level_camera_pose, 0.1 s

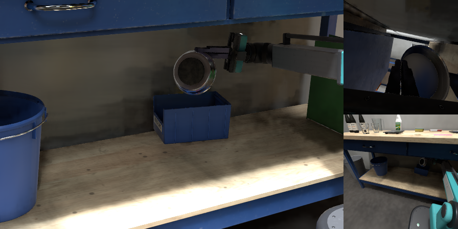R 100 443 1801, -91 -10 -41, -10 99 0, 4. Camera 981, 1 35 94, 100 -2 0
R525611700409490459490599500004

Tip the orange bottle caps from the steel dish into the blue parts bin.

R527611705408478468486595473000
